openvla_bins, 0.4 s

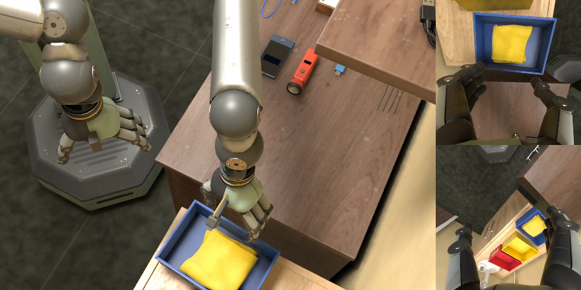R -206 2 910, 0 42 91, 96 -27 13, 126, tips 0 -75 145, 23 74 147, 0 74 147, -23 74 147. L 30 135 982, -2 57 82, -84 -45 30, 81, tips 0 50 145, 23 -49 147, 0 -49 147, -23 -49 147. Camera 1927, 0 -42 -91

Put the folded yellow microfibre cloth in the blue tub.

128 128 128 128 128 128 255 128 128 128 128 128 128 128 128 128 128 128 128 141 106 130 128 128 128 166 128 128 128 128 128 128 128 128 128 128 128 128
